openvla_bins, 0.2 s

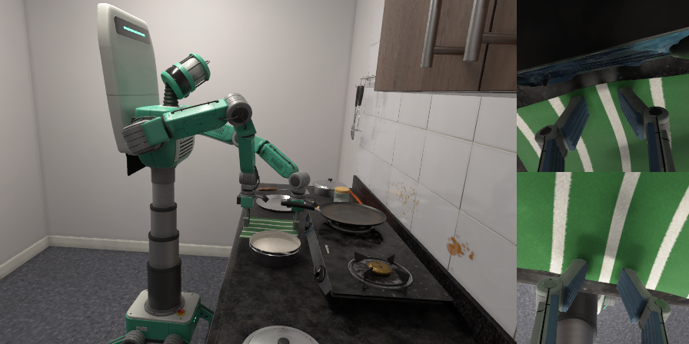R -54 231 1560, -5 97 23, -8 23 -97, 32. L 167 245 1546, -6 97 23, -8 23 -97, 31. Base. Camera 612, 5 -97 -23

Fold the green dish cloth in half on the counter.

128 135 130 128 127 127 70 128 136 129 128 128 128 69 128 128 128
